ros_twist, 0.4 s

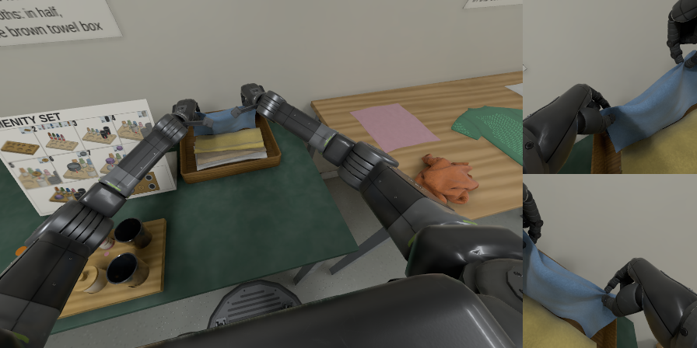R 745 -96 142, 52 13 -85, 83 15 53, 0, tips 15 37 123, 17 54 124, 6 45 63, -10 43 56, -22 42 51. L 727 84 123, 51 -18 -84, -85 6 -53, 0, tips 16 -51 122, 15 -70 125, 7 -45 63, -10 -43 56, -22 -42 51. Base. Head -12 52. Camera 75 -16 596, 59 -13 -80, -21 -98 0

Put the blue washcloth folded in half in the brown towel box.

right_twist: {linear: {x: -0.065, y: -0.008, z: -0.034}, angular: {x: -0.02, y: 0.08, z: -0.01}}
right_gripper: {position: 0.001}
right_thumb: {thumb_x: 0.000, thumb_y: 0.000, thumb_z: 0.000}
right_index: {index_x: 0.000, index_y: 0.000, index_z: 0.000}
right_middle: {middle_x: 0.000, middle_y: 0.000, middle_z: 0.000}
right_ring: {ring_x: 0.000, ring_y: 0.000, ring_z: 0.000}
right_little: {little_x: 0.000, little_y: 0.000, little_z: 0.000}
left_twist: {linear: {x: -0.059, y: -0.002, z: -0.022}, angular: {x: 0.02, y: 0.07, z: 0.00}}
left_gripper: {position: 0.000}
left_thumb: {thumb_x: 0.000, thumb_y: 0.000, thumb_z: 0.000}
left_index: {index_x: 0.000, index_y: 0.000, index_z: 0.000}
left_middle: {middle_x: 0.000, middle_y: 0.000, middle_z: 0.000}
left_ring: {ring_x: 0.000, ring_y: 0.000, ring_z: 0.000}
left_little: {little_x: 0.000, little_y: 0.000, little_z: 0.000}
cmd_vel: {linear: {x: 0.000, y: 0.000}, angular: {z: 0.000}}
head: {pan: 0.00, tilt: 0.00}
